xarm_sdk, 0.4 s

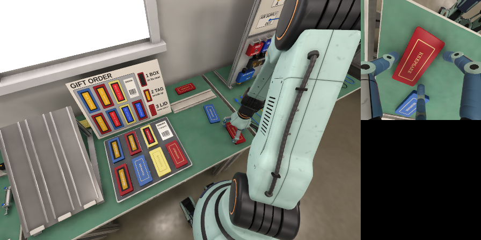R 237 -250 849, 0 0 -100, 18 98 0, 92, tips 0 -54 147, 47 27 147, -47 27 147. Base. Head -28 56. Camera 35 177 1516, 49 -26 -83, -47 -88 0
arm.set_servo_cartesian([237.5, -249.9, 849.3, -179.8, 0.0, 169.7])
arm.set_gripper_position(551)
arm.move_thumb(0.0, -54.0, 146.6)
arm.move_index(46.8, 27.3, 146.9)
arm.move_middle(-46.7, 27.1, 146.9)
base.move(0.0, 0.0, 0.0)
head.move(-28.1, 56.0)

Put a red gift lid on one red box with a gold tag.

arm.set_servo_cartesian([239.3, -249.8, 842.1, -179.8, 0.0, 169.7])
arm.set_gripper_position(555)
arm.move_thumb(0.0, -54.2, 146.6)
arm.move_index(47.2, 27.4, 146.9)
arm.move_middle(-47.0, 27.3, 146.9)
